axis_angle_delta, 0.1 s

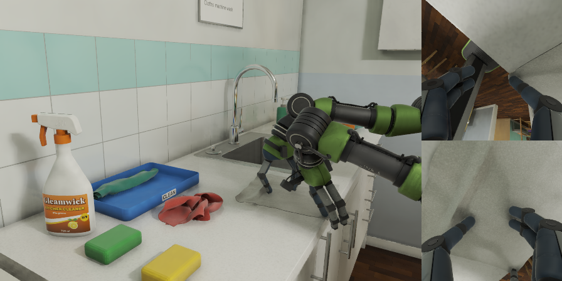R 667 29 21, -9 -9 -99, -70 -70 12, 54, tips 0 -36 145, 12 35 147, -12 35 147. L 496 148 23, -39 -13 -91, 62 -77 -15, 55, tips 0 37 145, 12 -35 147, -12 -35 147. Base. Camera 339 912 381, 53 -82 -24, -84 -55 1

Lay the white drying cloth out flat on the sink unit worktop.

right position: 0.8 -0.8 -0.3; rotation: -0.80 0.55 -0.23 0.5; gripper: 5.5; thumb: 0.0 -0.1 0.0; index: 0.0 0.0 0.0; middle: 0.0 0.0 0.0
left position: 0.0 0.0 0.0; gripper: 5.5; thumb: 0.0 0.0 0.0; middle: 0.0 0.0 0.0
base: 0.0 0.0 0.0
